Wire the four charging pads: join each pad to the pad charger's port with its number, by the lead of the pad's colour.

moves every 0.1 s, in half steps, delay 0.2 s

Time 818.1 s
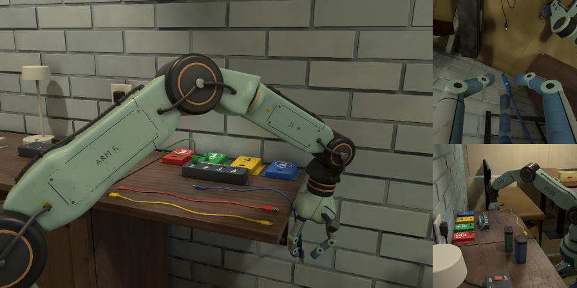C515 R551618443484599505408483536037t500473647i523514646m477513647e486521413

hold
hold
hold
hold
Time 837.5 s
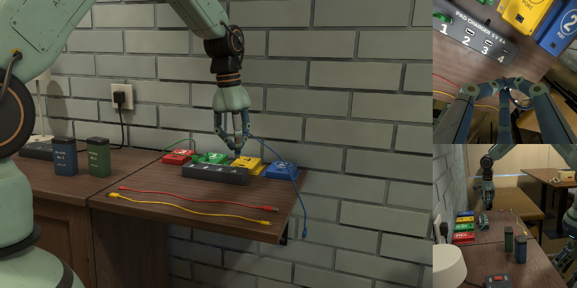C515 R510564477514599498592486464004t500491646i509504646m490505646e455456422

R458514541
R462514539
R468512534
R476510527
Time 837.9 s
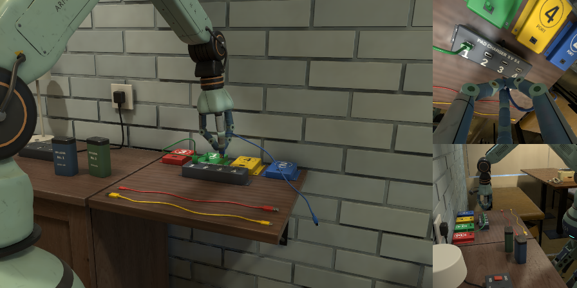C515 R501568487514599498592486463004t500491646i509504646m490505646e452459427

R483508520501498498500
R492504511
R498500503500500500500
hold
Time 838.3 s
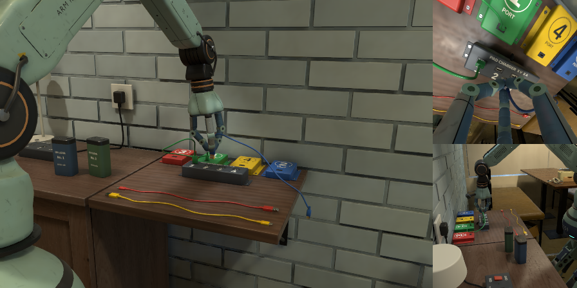C515 R496570492515599498592486464004t500491646i509504646m490505646e451461429

hold
hold
hold
hold
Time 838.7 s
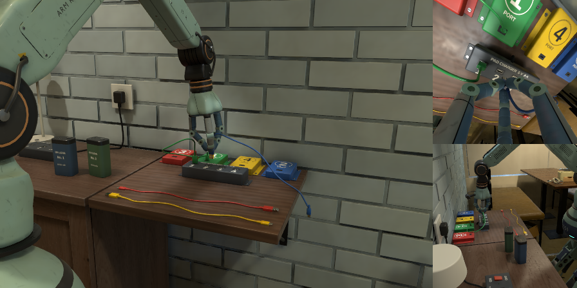C515 R496569492515599498592486464004t500491646i509504646m490505646e451461429

hold
hold
hold
hold
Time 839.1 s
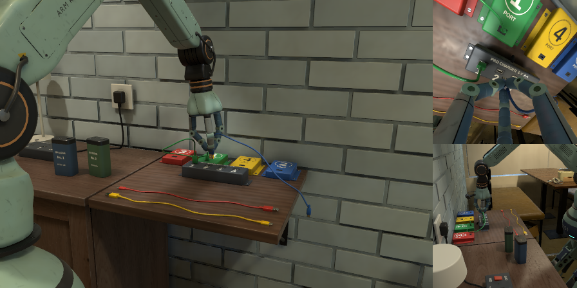C515 R496569492515599498592486464004t500491646i509504646m490505646e451461429

R497506500
R494512501501502498500
R494514501
R494514501
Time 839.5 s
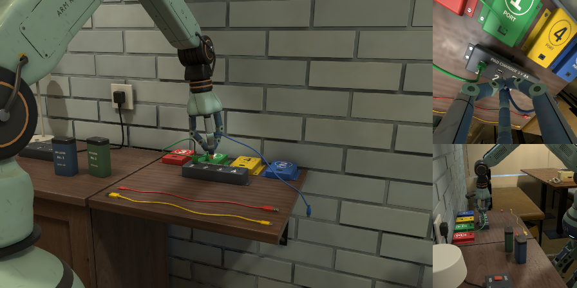C515 R496570492515599498592486464004t500491646i509504646m490505646e451461429

R493514503500502500500
R493516503
R497512500500500497500
R500504500
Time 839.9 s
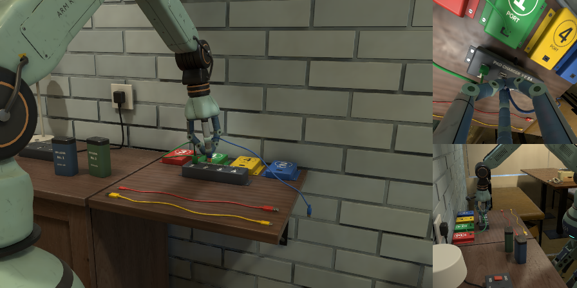C515 R494573493515599499591486462004t500491646i509504646m490505646e450462430

hold
hold
R499502504
R498504506
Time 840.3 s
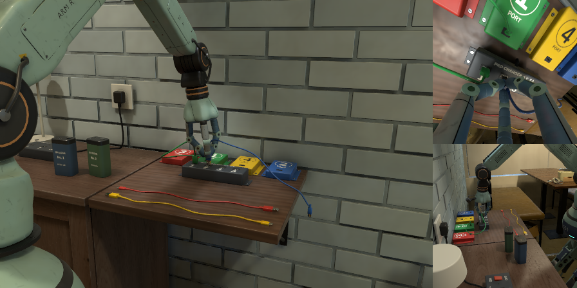C515 R494574493516599499591485462004t500491646i509504646m490505646e450462431

R498506503
R500504500
R501504498
hold
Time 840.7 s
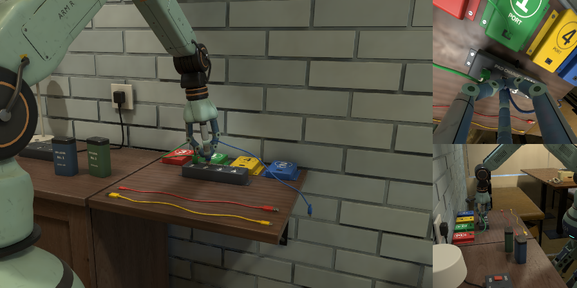C515 R494575493516599499591485462004t500491646i509504646m490505646e450463431

hold
hold
hold
hold
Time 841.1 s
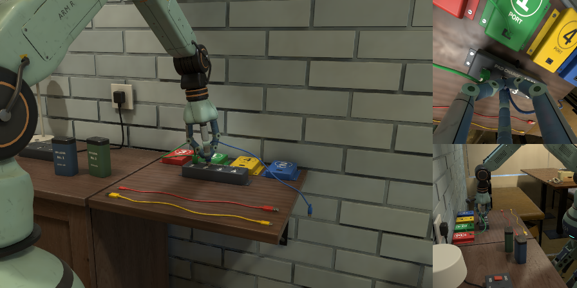C515 R494575493516599499591485462004t500491646i509504646m490505646e450463431

hold
hold
hold
hold
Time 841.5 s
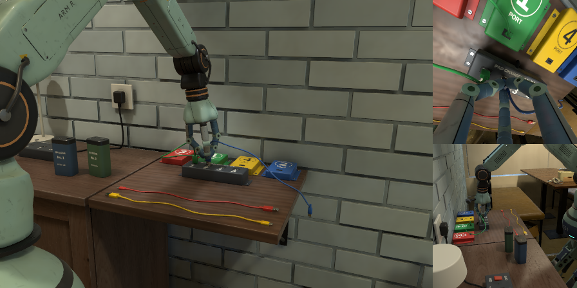C515 R494575493516599499591485462004t500491646i509504646m490505646e450463431

R501502498
hold
hold
R502504501
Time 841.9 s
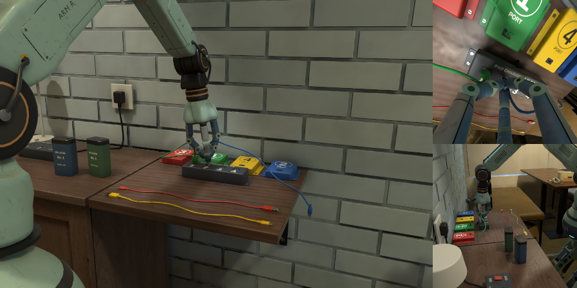C515 R494575493516599499591485462004t500491646i509504646m490505646e450463431

R502506501
hold
R501504498
hold
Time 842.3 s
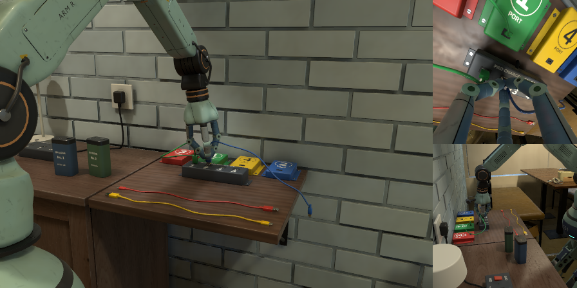C515 R494576493516599499591485462004t500491646i509504646m491505646e451463431

hold
hold
R500504500t500507496i488494493m511494494
R497506500t500509496i486493492m513494493
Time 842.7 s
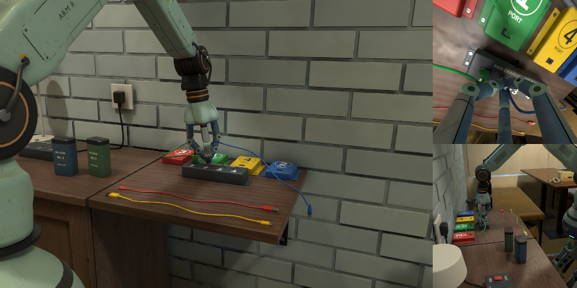C515 R494576493516599499591485462004t500491646i509504646m491505646e451463431

Rm513493493
R500506500t500508496
R500508500
R500508500i486493492
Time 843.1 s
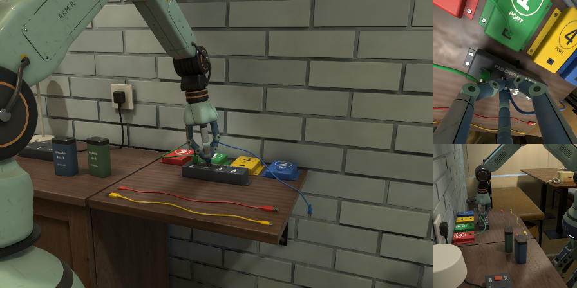C515 R494576493516599499591485462003t500492645i509504646m491504646e451464432

R501508498
hold
hold
R500506500
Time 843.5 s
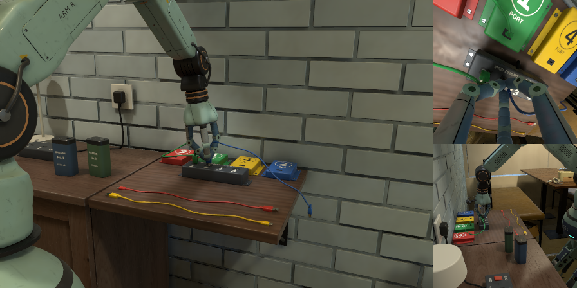C515 R494576493516599499591485462002t500493645i509504646m491504646e451464432

hold
Rt500506497i488494493m512495494
R501504498t500504498i490495495m509496496
R501502498t500503499i492496496m507497497
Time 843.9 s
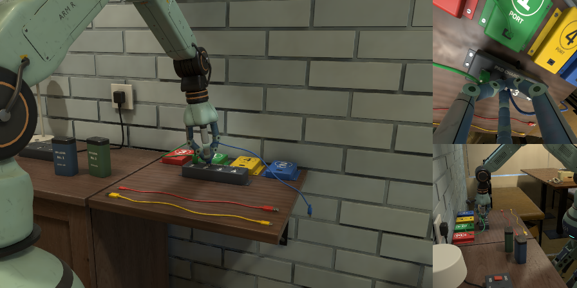C515 R494576493516599499591485462002t500493645i509504646m491504646e451464432

R500502500t500502499i493497497m506498497
R500502500t500502499i494498497m505499497
Rt500501499m505499498
Ri495498498
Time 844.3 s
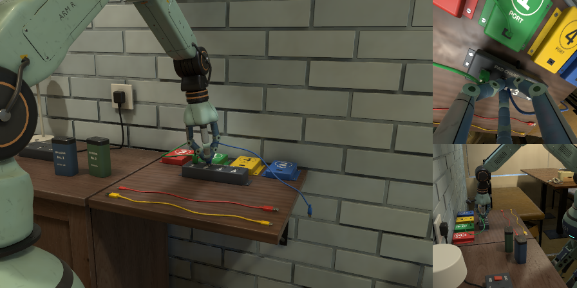C515 R494576493516599499591485462004t500492646i509504647m490504646e451464432

Rt500501500m504499499
hold
Rt500501500i496499498
R502502501502500504500
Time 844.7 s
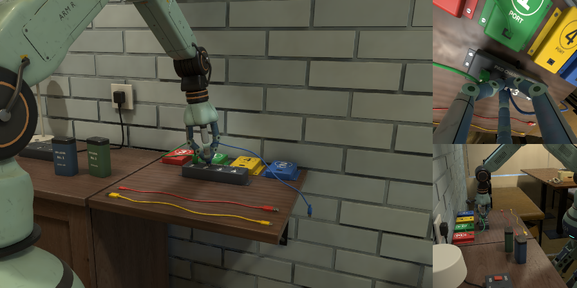C515 R494576493516599499591485462004t500491646i510504647m490504646e451464432

R502502501503500510500
R503500500505500514500
R503500500507500517500
R503500500509500519500
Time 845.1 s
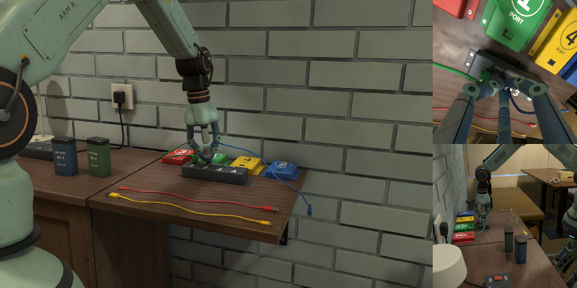C515 R494576493512599500592489462004t500491646i510505647m490504647e452464431

R504500498507500517500
R502500497505500516500
R501502498505500516500
R502500501505500514500
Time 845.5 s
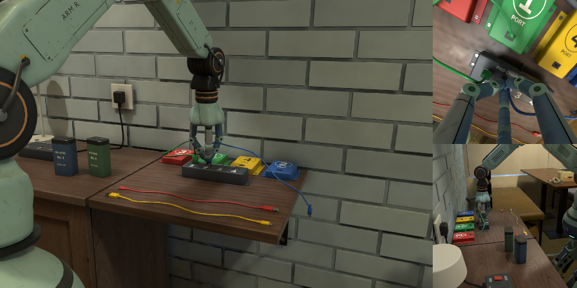C515 R494576493498600506592504462005t500491646i510505647m490504647e456464429

R500500500504500508500
hold
R500500500
hold
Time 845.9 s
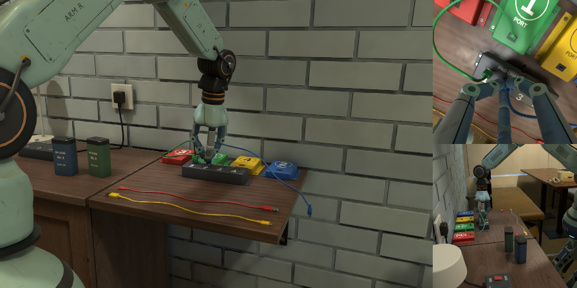C515 R494576493491599509592512462005t500491646i510504647m490504647e458465429

hold
hold
Rt500502499i494498498m506499498
R498500499t500506497i489495494m510496494
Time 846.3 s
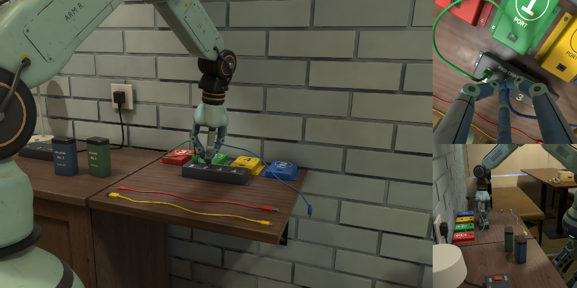C515 R494576493491599509592512462005t500491646i510504647m490504647e458465429

R497502500t500510494i484492490m516493490
R497502500499500502500t500511494i482491489m517492489
R500502500
R500504500t500509495
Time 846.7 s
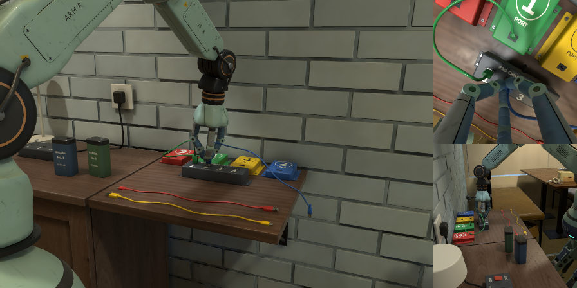C515 R494576493490599509592512462002t500493645i509504646m491504646e458465429

R500506500
R500508500
R500510500
R500510500
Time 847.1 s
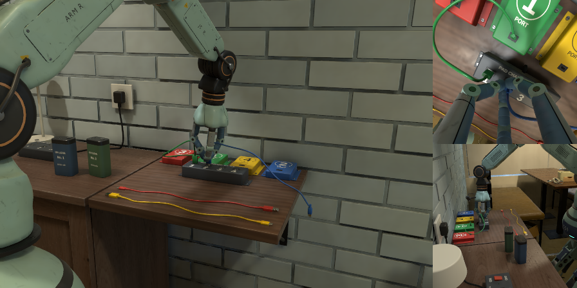C515 R494577493490599509592513462001t500493645i509503646m491503646e458466429

hold
hold
R498510499t500510494i481493489m518493490
R498512499t500511494i480492488m519493489
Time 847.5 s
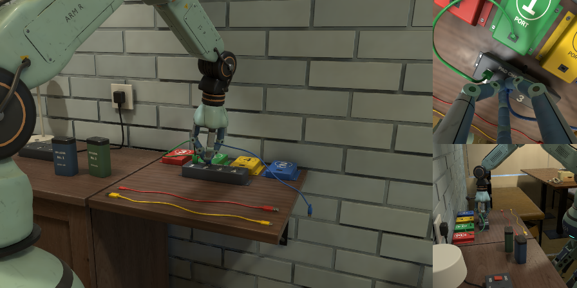C515 R494577493490599509592513462001t500493645i509503646m491503645e458466429

R500512500
R500514500
R500516500
hold
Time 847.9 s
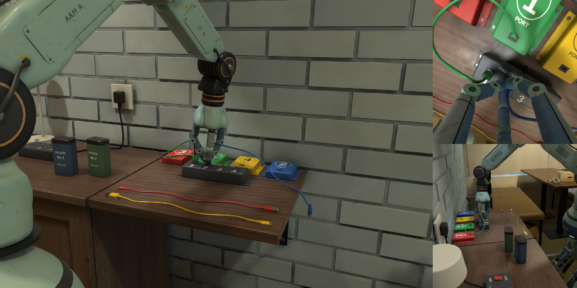C515 R494577493490599509592513462001t500493645i509503646m491503645e458466430

R501514498
hold
hold
Ri480493488
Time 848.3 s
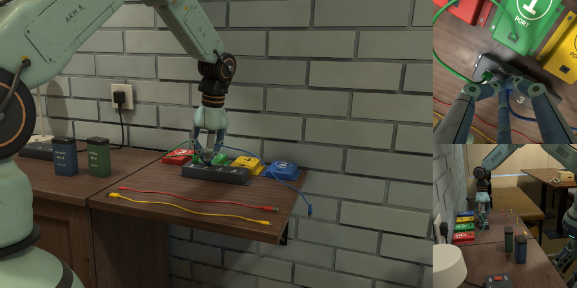C515 R494578493490599509592513462001t500493645i509502646m491503645e459466430

hold
hold
R501514498
Ri479494487
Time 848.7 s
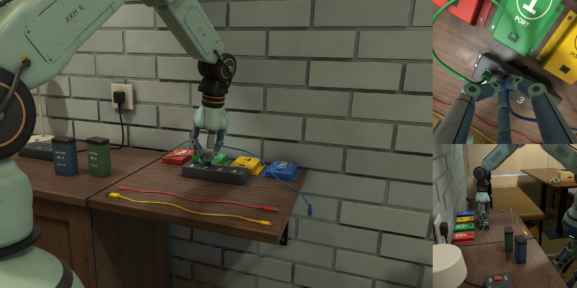C515 R494578493490599509592513462001t500493645i508502646m491503645e459466430

R500516500i481492488m519492489
hold
R500514497
hold
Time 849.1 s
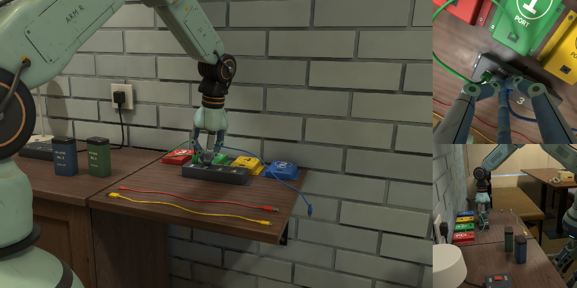C515 R494579493490599509592513462000t500493645i508502645m491502645e459467430

hold
hold
R501510498i482493489m517494490
R501506498t500509495i484494491m515495491
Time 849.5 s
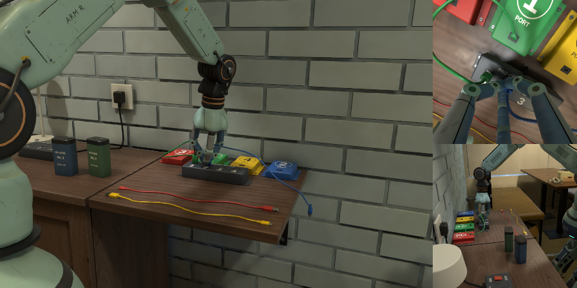C515 R494579493490599509592513462000t500493645i509502645m491501645e459467430

R501504498t500508496i485495492m514496493
R503500500t500507496i486495493m513496493
Ri487496493
Rt500507496m513497493
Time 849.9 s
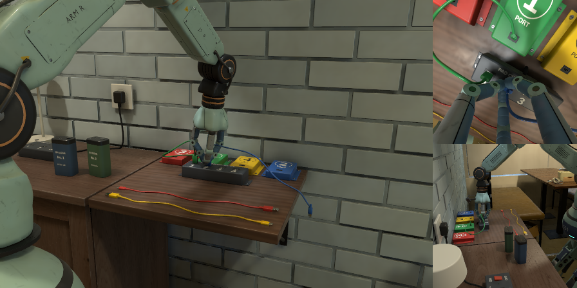C515 R494579493490599509592513462001t500493645i509502646m491502645e459467430

Rt500507497i487496493m512497494
Rt500506497
Ri488496494
R501500498t500502498i492499496m508499496
Rt500495500i501504499m500504499
R501496498t500490501i506507500m494507501
R500492500t500490502i507508501m494508501
R500486500i506507501m494507501
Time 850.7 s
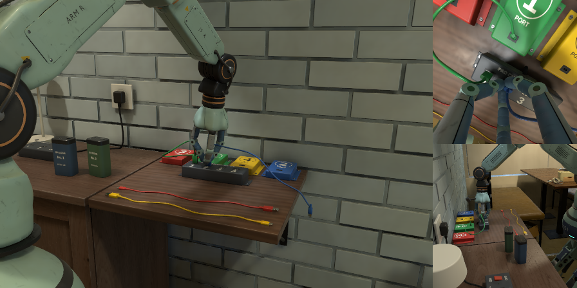C515 R494578493490599509592513462008t500488645i511504646m489504645e459466430

R500484500i503502501m497502501
R500482500t500499500
R500482500m500499500
hold
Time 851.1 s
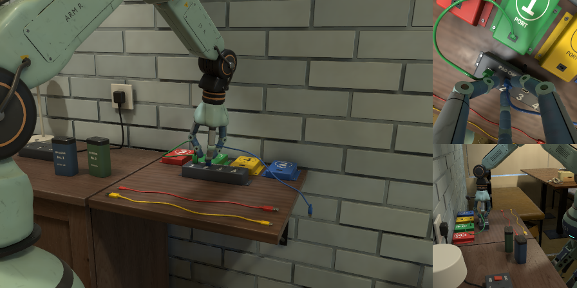C515 R494575493490599509592513462022t500481647i516510647m484510647e458465429

R500498500
hold
hold
R500488500498496499500t500501500i499499500m501500500
R497476500498488496500
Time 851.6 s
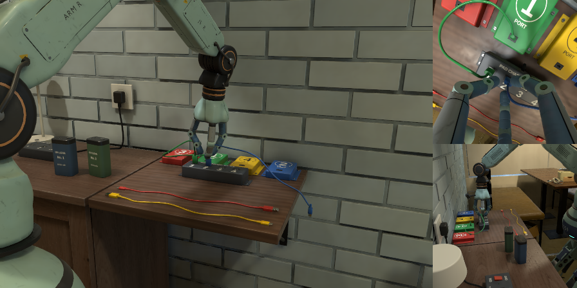C515 R494573493490599509592513462022t500482647i516509647m484509646e458464428

R496466502496480495500
R496462502495476496500
R496470505496472495500
R495480504495468494500
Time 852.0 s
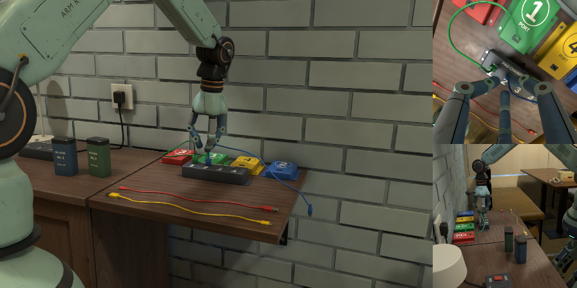C515 R493567493492600505596509475020t500482647i515509647m485509646e456462427

R492486504496468492500
R489488505496466492500
R488490503496464492500
R488492503497466493500
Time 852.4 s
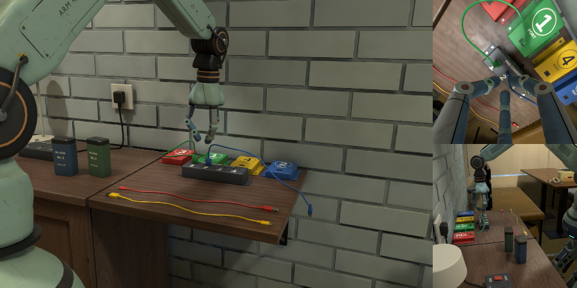C515 R492563494497600500600503500020t500482647i515509647m485509646e453461428

R488494506499466492500
R488494506497466490500
R486496505496466492500
R486500505496466492500
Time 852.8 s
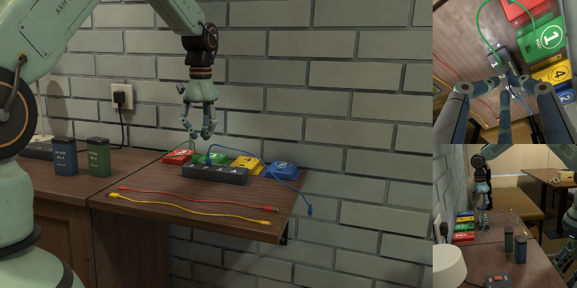C515 R490561495503600499597497526020t500482647i515509647m485509646e450460428

R488508506494466491500
R488518506494468491500
R490530503493468493500
R492536501493470493500
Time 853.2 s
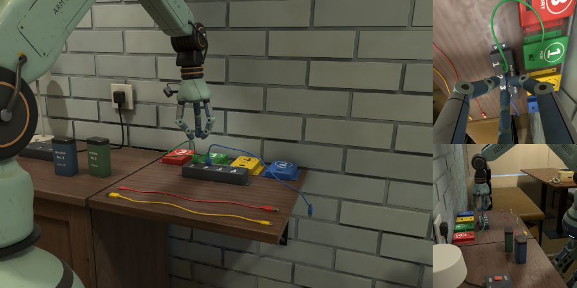C515 R487563496511599496586493550020t500482647i515509647m485509646e447460429

R496536502496482495500
R500532500
R501528498
R501522496
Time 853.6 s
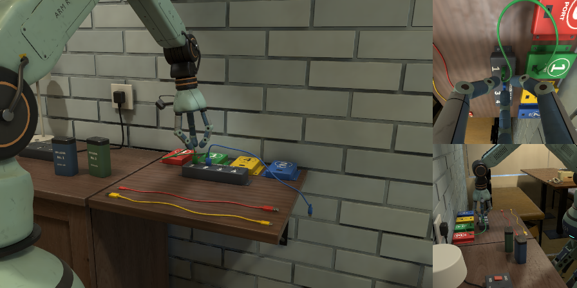C515 R486570497515599495578492562021t500482647i517509647m485509646e447463432

R501512496i497499499
hold
Ri496498498
Ri496498498
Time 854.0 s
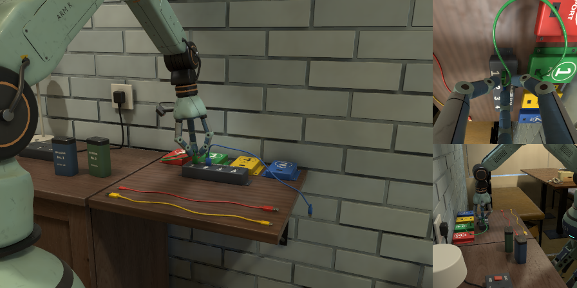C515 R486573496515599495578492562021t500482647i517510648m485509646e447464433

Ri503501499
Ri503501499
hold
Ri502501499
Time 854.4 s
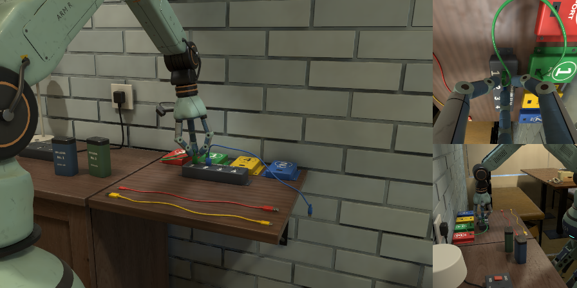C515 R486573496515599495578492562022t500482647i519511647m485509646e447464433

Ri503502500
Ri503502500
Ri504502500
Ri504502500
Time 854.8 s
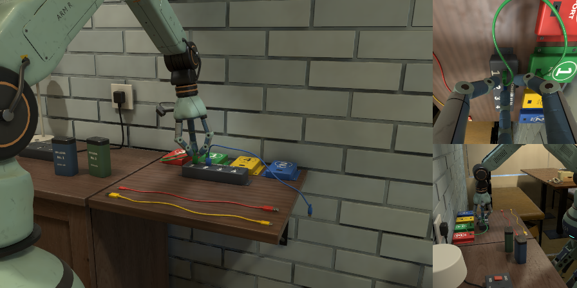C515 R486573496515599495578492562025t500482647i522513646m485509646e447464433

Ri504502500
Ri505502501
Ri504502501
hold
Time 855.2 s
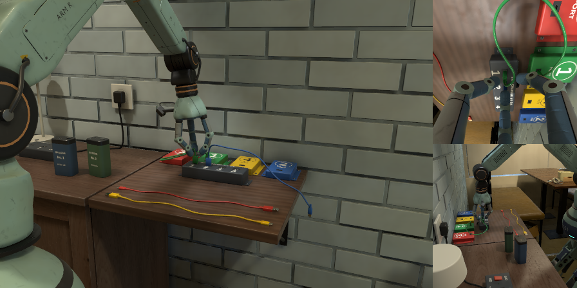C515 R486573496515599495578492562028t500482647i526515646m485509646e447464433

hold
Ri506504501
hold
Ri506503501
Ri505503500
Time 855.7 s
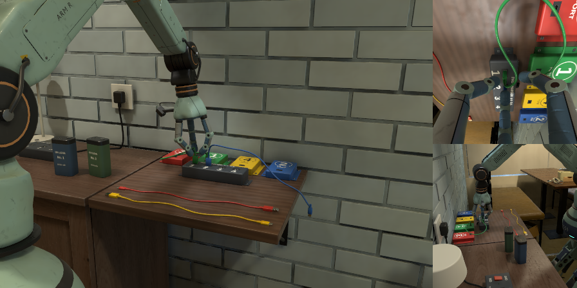C515 R486573496515599495578492562033t500482647i532519648m485509646e447464433

Ri505503500
Ri504503500
Ri504503500
Ri504502500
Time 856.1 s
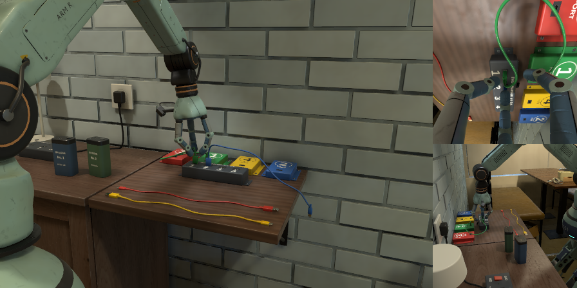C515 R486573496515599495578492562037t500482647i538522648m485509646e447464433

Ri504502499
Ri504502499
Ri504502499
Ri505503499
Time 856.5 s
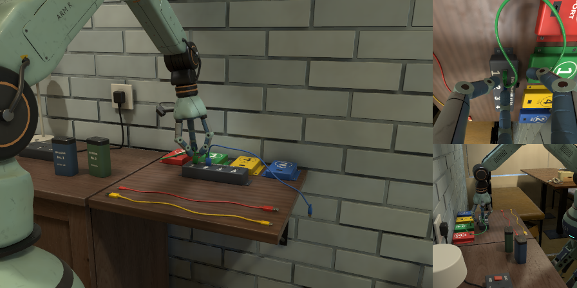C515 R486573496515599495578492562040t500482647i542524647m485509646e447464433

R500502500
R500506500
R500512500
R500516500
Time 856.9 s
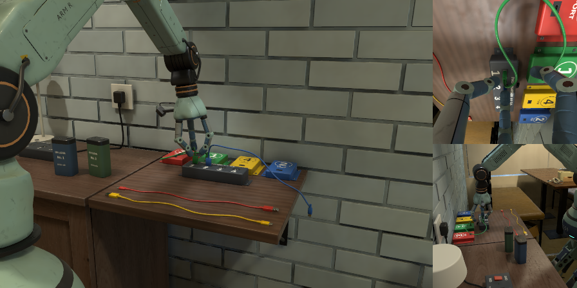C515 R486574496515599495578492562044t500482647i547527646m485509646e447464433

R502518501
R502518501
R500514500
R500508500
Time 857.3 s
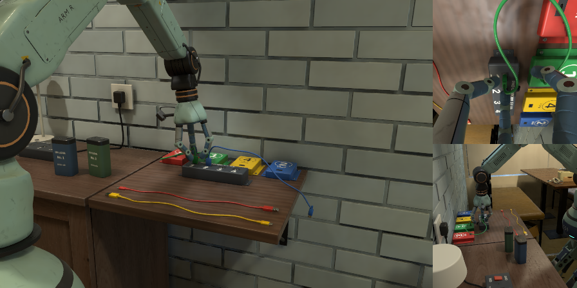C515 R486577496515599495578492562044t500482647i547527646m485509646e448466435

R500504500500500500500
hold
hold
Rt500502500i490494500m502499500
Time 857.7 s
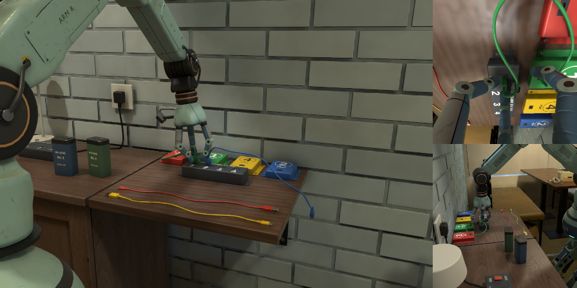C515 R486578496515599495578491562044t500482647i547527646m485509646e448466435

Ri489494500
Ri489494500
Ri490494500m501499500
Ri490494500
